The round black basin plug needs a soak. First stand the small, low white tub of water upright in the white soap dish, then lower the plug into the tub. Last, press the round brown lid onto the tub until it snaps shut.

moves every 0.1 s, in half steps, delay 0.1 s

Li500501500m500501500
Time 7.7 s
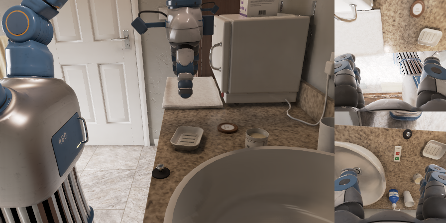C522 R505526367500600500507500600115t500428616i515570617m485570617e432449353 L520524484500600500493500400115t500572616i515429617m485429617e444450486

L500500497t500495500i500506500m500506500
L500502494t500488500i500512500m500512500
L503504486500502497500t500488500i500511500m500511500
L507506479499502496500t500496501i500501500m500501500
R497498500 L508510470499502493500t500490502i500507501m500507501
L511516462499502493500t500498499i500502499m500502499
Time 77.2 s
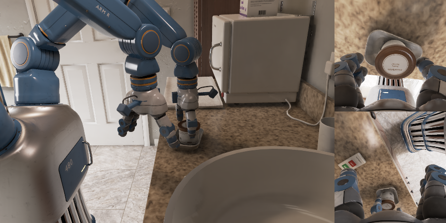C522 R483567390500600500417500556115t500428615i515571617m485570617e430470352 L511580431500600500511500401090t500557616i515445617m485444617e453481458

hold
hold
hold
hold
hold
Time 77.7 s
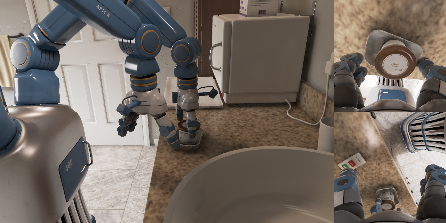C522 R483567390500600500417500556115t500428615i515571617m485570617e430470352 L511580431500600500511500401090t500557616i515445617m485444617e453481458

L500496497
L500494494
L499488493
L500482492
L500478492
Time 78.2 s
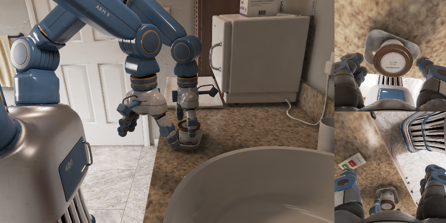C522 R483567390500600500417500556115t500428615i515571617m485570617e430470352 L511578429500600500511500401090t500557616i515445617m485444617e453480457

L500478492
L502478493
L501480496
L500486497
L499490499
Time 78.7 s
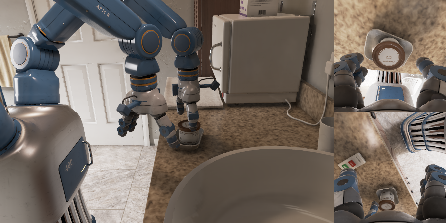C522 R483567390500600500417500556115t500428615i515571617m485570617e430470352 L511573428500600500511500401090t500557616i515445617m485444617e451479457

hold
hold
hold
hold
hold
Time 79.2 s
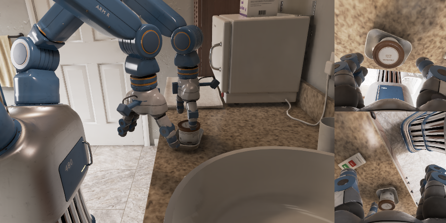C522 R483567390500600500417500556115t500428615i515571617m485570617e430470352 L511572428500600500511500401090t500557616i515445617m485444617e451478457

Lt500497500i500502500m500503500
Lt500494500i500505500m500505500
hold
Lt500494500i500505500m500505500
Lt500494500i500505500m500505500
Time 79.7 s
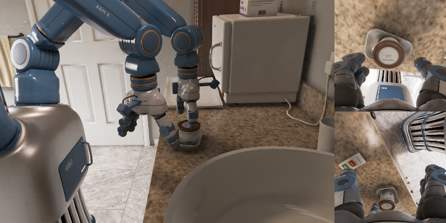C522 R483567390500600500417500556115t500428615i515571617m485570617e430470352 L511572428500600500511500401080t500552616i515449617m485449617e451478457

Lt500495500i500505500m500505500
Lt500495500i500505500m500505500
Lt500495500i500505500m500505500
Lt500495500i500505500m500505500
Lt500495500i500505500m500505500
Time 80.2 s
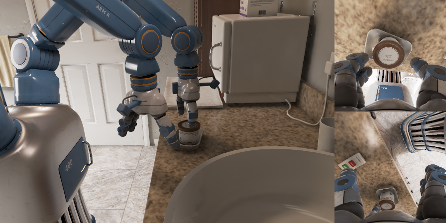C522 R483567390500600500417500556115t500428615i515571617m485570617e430470352 L511572428500600500511500401067t500545616i515455617m485455617e451478457

Lt500495500i500505500m500505500
Lt500495500i500505500m500505500
Lt500495500i500505500m500505500
Lt500495500i500505500m500505500
Lt500495500i500505500m500505500
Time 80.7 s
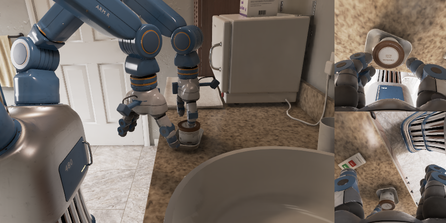C522 R483567390500600500417500556115t500428615i515571617m485570617e430470352 L511572428500600500511500401054t500538616i515462618m485462617e451478457

Lt500495500i500505500m500505500
Lt500495500i500505500m500505500
Lt500495500i500505500m500505500
Lt500495500i500505500m500505500
Lt500495500i500505500m500505500
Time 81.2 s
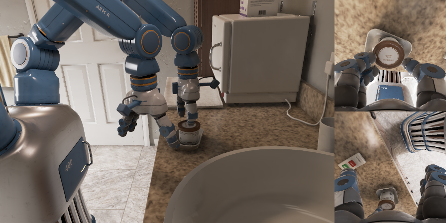C522 R483567390500600500417500556115t500428615i515571617m485570617e430470352 L511572428500600500511500401041t500531616i515468618m485468617e451478457

Lt500495500i500505500m500505500
Lt500495500i500505500m500505500
Lt500495500i500505500m500505500
Lt500495500i500505500m500505500
Lt500495500i500506500m500505500
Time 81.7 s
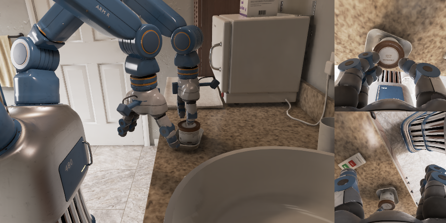C522 R483567390500600500417500556115t500428615i515571617m485570617e430470352 L511572428500600500511500401028t500525616i515474618m485474618e451478457

Lt500495500i500506500m500505500
Lt500495500i500506500m500505500
Lt500495500i500506500m500506500
Lt500495500i500506500m500506500
Lt500495500i500506500m500506500
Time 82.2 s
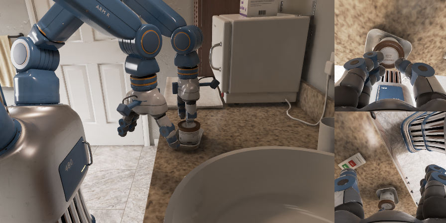C522 R483567390500600500417500556115t500428615i515571617m485570617e430470352 L511572428500600500511500401014t500518616i515482618m485481618e451478457

Lt500495500i500507502m500506500
Lt500495500i500508502m500507502
Lt500495500i500509500m500508502
Lt500495500m500508500
Lt500495499m500507498
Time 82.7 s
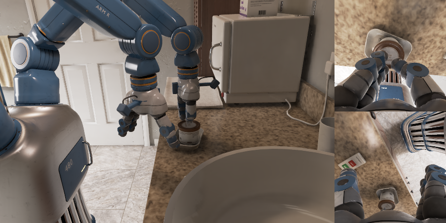C522 R483567390500600500417500556115t500428615i515571617m485570617e430470352 L511572428500600500511500401000t500511616i515490620m485488621e451478457

Lt500497498m500504498
Lt500492494i500508496m500508496
Lt500487489i500513492m500513493
Lt500484487i500517489m500516490
L500500500t500489492i500512492m501512493
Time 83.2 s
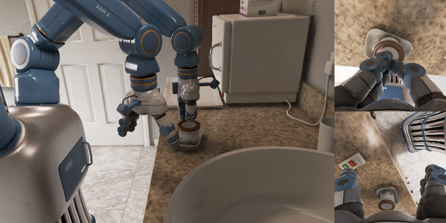C522 R483567390500600500417500556115t500428615i515571617m485570617e430470352 L511572428500600500511500401000t500503611i517498617m483498617e451478457

Lt500502504i499499501m502499501
L500502500t500505505i498495502m502496502
Lt500506504i498495503m502496502
hold
L497500500
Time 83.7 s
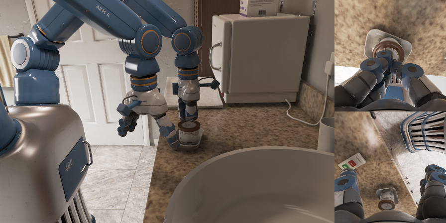C522 R483567390500600500417500556115t500428615i515571617m485570617e430470352 L511573428500600500511500401000t500505614i518496618m482496618e451479457

Lt500503502
L500500500i498499501
hold
L499502499
Lt500498499i499501499m502500500
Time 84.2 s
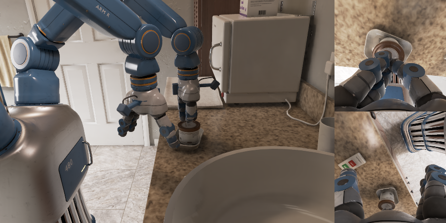C522 R483567390500600500417500556115t500428615i515571617m485570617e430470352 L511573428500600500511500401000t500508615i516494619m483496618e451479456

hold
L500500500
Lt500499500m501500500
L500500500
hold
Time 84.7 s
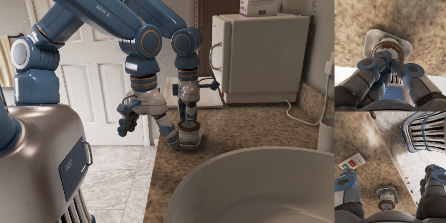C522 R483567390500600500417500556115t500428615i515571617m485570617e430470352 L511573427500600500511500401000t500507615i516494618m484496618e451479456

L499502499i499501500
hold
hold
L500500500t500500499
Lt500500499
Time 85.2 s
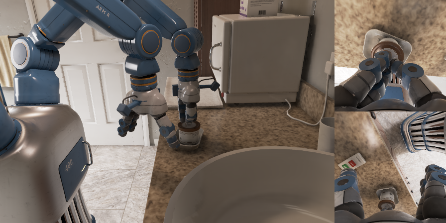C522 R483567390500600500417500556115t500428615i515571617m485570617e430470352 L511574427500600500511500401000t500507615i516494619m484496618e451479456

hold
Lt500501501i499500500m501498501
hold
hold
hold
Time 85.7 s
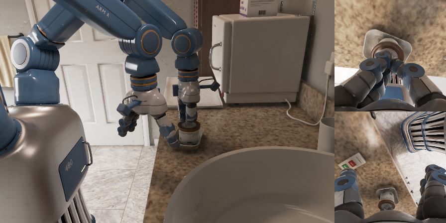C522 R483567390500600500417500556115t500428615i515571617m485570617e430470352 L511574427500600500511500401000t500508616i516494619m484495618e452479456

hold
hold
hold
hold
hold
